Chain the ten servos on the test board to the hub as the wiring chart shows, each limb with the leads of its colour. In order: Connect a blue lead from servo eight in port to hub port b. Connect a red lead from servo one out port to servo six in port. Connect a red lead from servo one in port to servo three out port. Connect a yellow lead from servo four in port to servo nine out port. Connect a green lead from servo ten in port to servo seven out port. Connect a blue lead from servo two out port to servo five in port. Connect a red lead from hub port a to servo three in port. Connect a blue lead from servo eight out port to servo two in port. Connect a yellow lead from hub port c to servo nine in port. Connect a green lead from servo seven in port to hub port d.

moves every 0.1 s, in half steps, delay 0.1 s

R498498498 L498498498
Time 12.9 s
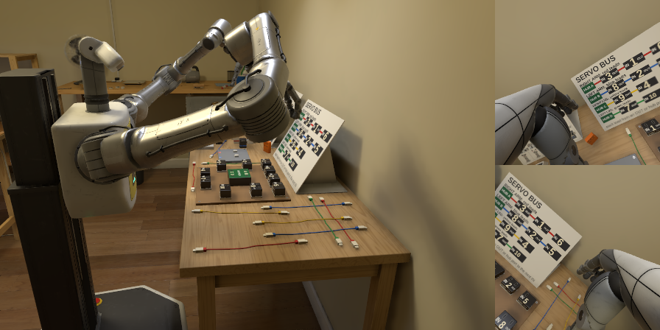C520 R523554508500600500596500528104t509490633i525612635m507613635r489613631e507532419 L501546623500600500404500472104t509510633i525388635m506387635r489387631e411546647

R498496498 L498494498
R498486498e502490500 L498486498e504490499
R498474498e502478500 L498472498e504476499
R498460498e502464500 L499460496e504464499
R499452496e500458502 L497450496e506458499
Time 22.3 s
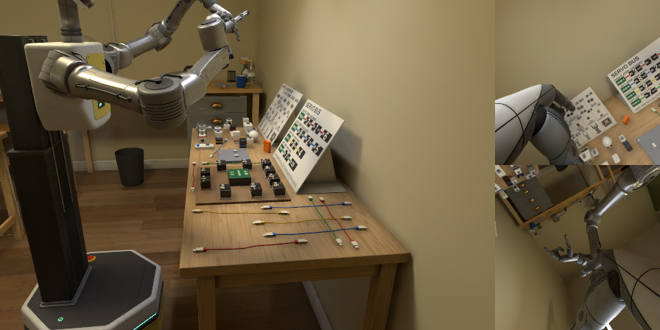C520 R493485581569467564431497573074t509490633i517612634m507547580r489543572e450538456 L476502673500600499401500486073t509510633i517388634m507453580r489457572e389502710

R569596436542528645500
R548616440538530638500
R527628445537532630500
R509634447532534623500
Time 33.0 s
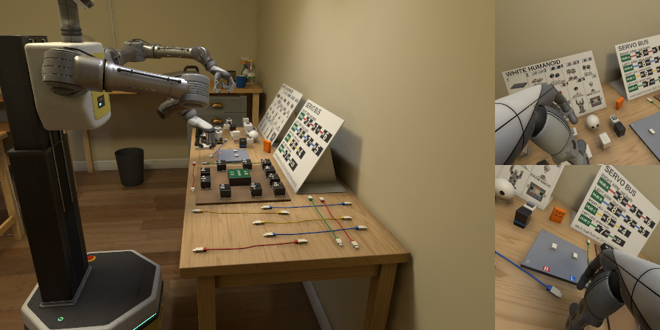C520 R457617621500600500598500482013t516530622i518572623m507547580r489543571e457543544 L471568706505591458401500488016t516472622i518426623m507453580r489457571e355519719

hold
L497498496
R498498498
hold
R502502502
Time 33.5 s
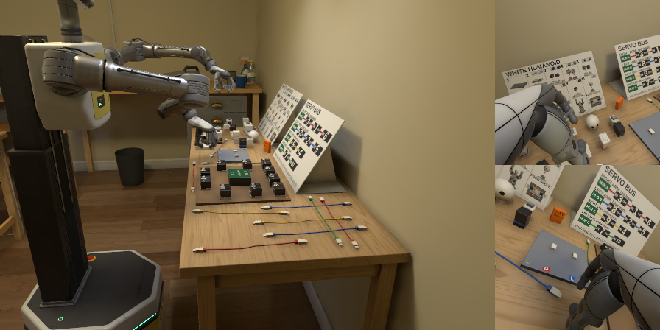C520 R457616621500600500598500482013t516530622i518572623m507547580r489543571e457543543 L471568705505591458401500488016t516472622i518426623m507453580r489457571e355518719

R505508509
R510518517
R515526524
R515532524500500500500
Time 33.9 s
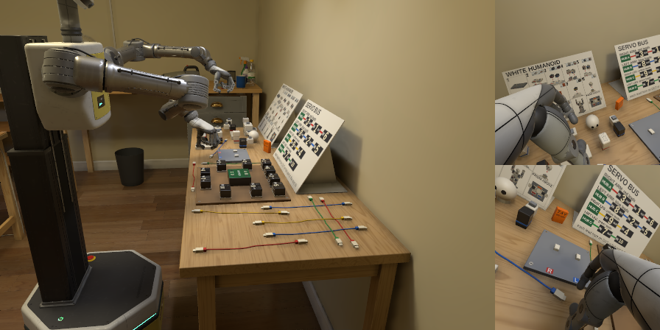C520 R458619624500600500598500482013t516530622i518572623m507547580r489543571e456544545 L471568705505591458401500488016t516472622i518426623m507453580r489457571e355518719

R512534518
R505532509
R502528502
R500520500
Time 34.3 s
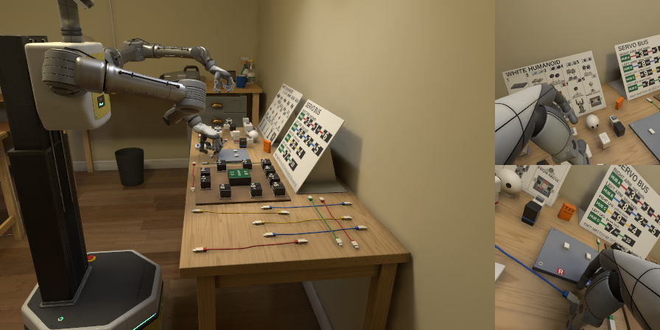C520 R461626628500600499598500482013t516530622i518572623m507547580r489543571e453548549 L471568705505591458401500488016t516472622i518426623m507453580r489457571e355518719

R498512498e495504507
R498506498
R498502498
hold
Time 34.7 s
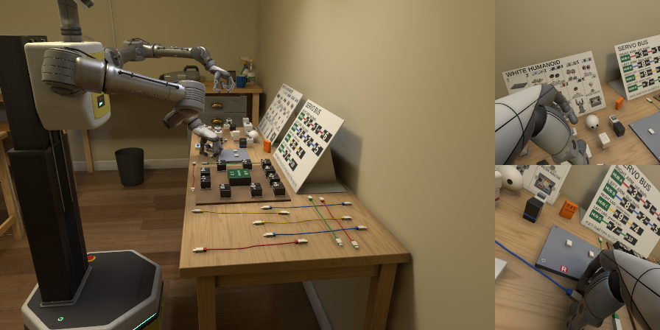C520 R461629628500600500598500482013t516530622i518571623m507547580r489543571e452549549 L471568705505591458401500488016t516472622i518426623m507453580r489457571e355518719

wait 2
Ri500501501
Rt500503500i500498501
Ri500498500
Rt501510498i502491497m500500498r500501498
Rt501517495i503484493m500500496r500500497
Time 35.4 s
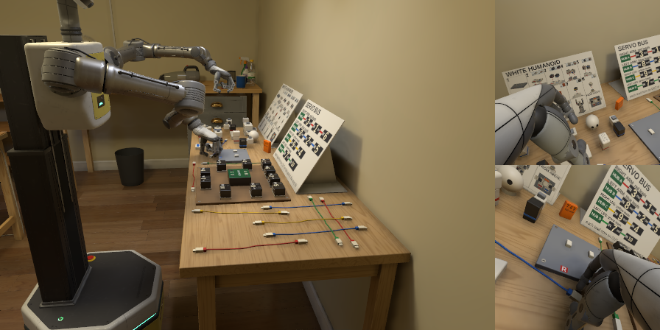C520 R461629628501600500598499482010t517532622i518570624m507547580r489543571e452549549 L471568705505591458401500488016t516472622i518426623m507453580r489457571e355518719

Rt501516494i503484493r500500497
R498500498t499494502i499506503m500500503r500500502
Rt500503500i500498501m500500503r500500502
Rt500510497i501491497m500501499r500501499
